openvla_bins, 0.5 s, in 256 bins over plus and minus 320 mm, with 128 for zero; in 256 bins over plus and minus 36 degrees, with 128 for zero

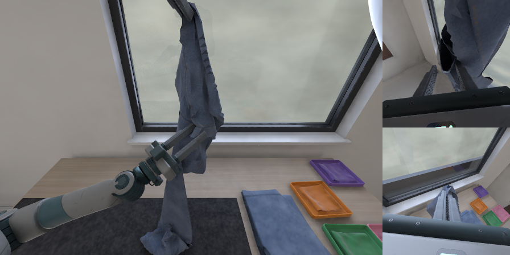R -12 -299 418, 46 14 87, 82 30 -48, 4. L 19 14 523, 75 -59 29, -60 -43 68, 51. Base. Head 0 32. Camera 809, 0 -85 -53

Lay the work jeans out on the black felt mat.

128 128 128 128 128 128 12 128 128 128 128 128 128 6 128 128 128 128 128
